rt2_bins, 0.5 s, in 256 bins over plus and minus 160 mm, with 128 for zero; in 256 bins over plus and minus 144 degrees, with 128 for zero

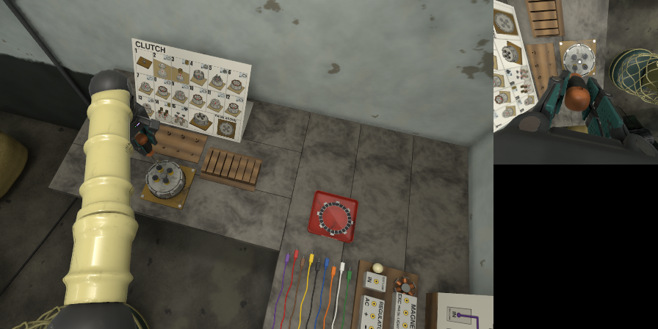R 804 -138 276, -2 -1 -100, -98 20 2, 31. Base. Camera 543 -580 1071, 37 17 -91, 41 -91 0

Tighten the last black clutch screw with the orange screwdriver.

0 126 128 128 128 128 182 255 128 128 128
